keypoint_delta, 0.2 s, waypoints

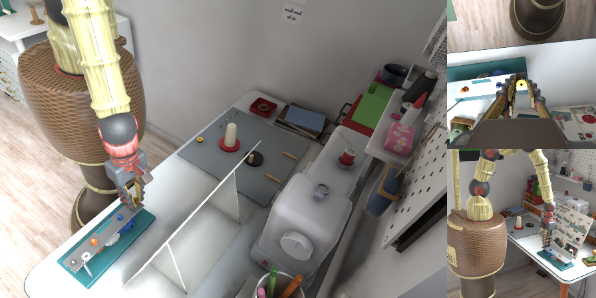R -198 713 482, 0 100 0, 62 0 79, 26. Base. Camera 1542, 6 71 70, 100 -8 0

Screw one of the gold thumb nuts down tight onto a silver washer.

R500501499516500481483499521 B500500500
